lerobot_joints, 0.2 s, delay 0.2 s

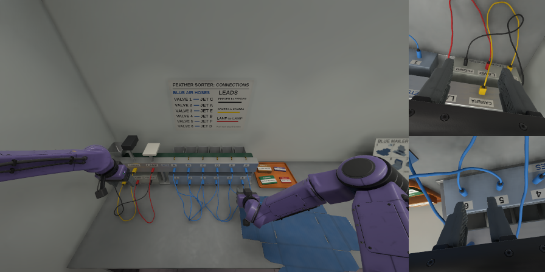R joints 104 31 27 117 -156 -69 156, 528 -200 107, 80 0 -60, 0 100 0, 31. L joints 157 42 2 116 -50 -47 42, 479 350 256, 20 0 -98, 0 100 0, 65. Torso joints 837. Base. Head 0 38. Camera 137 0 785, 79 0 -62, 0 -100 0
{"right_j1.pos": 104.4, "right_j2.pos": 31.3, "right_j3.pos": 27.1, "right_j4.pos": 116.7, "right_j5.pos": -156.1, "right_j6.pos": -69.4, "right_j7.pos": 156.4, "right_grip.pos": 33, "left_j1.pos": 157.1, "left_j2.pos": 41.7, "left_j3.pos": 1.8, "left_j4.pos": 116.5, "left_j5.pos": -49.6, "left_j6.pos": -46.6, "left_j7.pos": 42.0, "left_grip.pos": 69, "t1.pos": 836.8, "forward.pos": 0.0, "left.pos": 0.0, "turn_left.pos": 0.0, "pan.pos": 0.0, "tilt.pos": 38.1}

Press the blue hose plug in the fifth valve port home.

{"right_j1.pos": 118.3, "right_j2.pos": 36.5, "right_j3.pos": 25.6, "right_j4.pos": 127.7, "right_j5.pos": -144.0, "right_j6.pos": -61.9, "right_j7.pos": 143.2, "right_grip.pos": 49, "left_j1.pos": 157.1, "left_j2.pos": 41.8, "left_j3.pos": 1.7, "left_j4.pos": 116.5, "left_j5.pos": -49.7, "left_j6.pos": -46.4, "left_j7.pos": 41.9, "left_grip.pos": 80, "t1.pos": 837.8, "forward.pos": 0.2, "left.pos": 0.0, "turn_left.pos": 0.0, "pan.pos": 0.0, "tilt.pos": 38.1}
